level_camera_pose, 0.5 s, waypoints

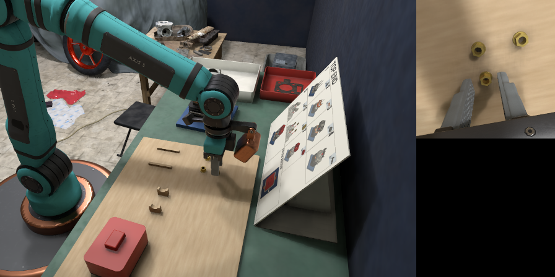R 25 626 646, 0 100 0, 25 0 97, 30. Camera 1442, 0 63 77, 100 0 0
R506656411500600500525500597030

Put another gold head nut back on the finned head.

R506659411500600500525500597006
